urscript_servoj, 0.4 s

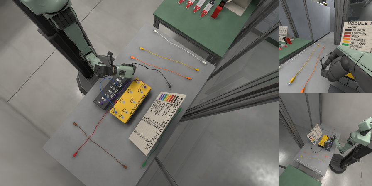R joints 13 -2 139 49 -104 12, 438 118 173, -14 61 -78, 97 25 2, 0, tips 18 42 148, 22 68 150, 8 54 76, -14 52 67. Torso joints 656. Base. Camera 761 -192 1289, -14 17 -98, 76 65 0
servoj([0.2355, -0.0334, 2.4321, 0.8480, -1.8173, 0.2080])
rq_move(255)
set_thumb([0.018, 0.042, 0.148])
set_index([0.022, 0.068, 0.150])
set_middle([0.008, 0.054, 0.076])
set_ring([-0.014, 0.052, 0.067])
set_torso([0.656])
set_base([0.000, 0.000, 0.0000])

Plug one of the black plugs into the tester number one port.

servoj([0.4425, -0.1133, 2.3547, 0.9382, -1.8676, -0.0285])
set_thumb([0.026, 0.076, 0.133])
set_index([0.029, 0.033, 0.132])
set_ring([-0.013, 0.052, 0.066])
set_base([0.000, 0.000, -0.0003])
